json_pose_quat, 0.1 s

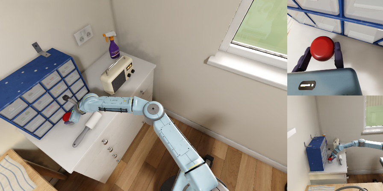R 863 -7 870, 72 40 -57, 49 -87 0, 61. Base. Camera 266 120 1607, 32 -50 -81, -85 -53 -2
{"arm": {"position": [0.863, -0.007, 0.870], "rotation": [0.119, -0.856, -0.224, -0.450], "gripper": 0.061}, "base": [0.000, 0.000, 0.000]}

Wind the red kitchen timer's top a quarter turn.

{"arm": {"position": [0.862, -0.008, 0.866], "rotation": [0.106, -0.863, -0.207, -0.448], "gripper": 0.055}}
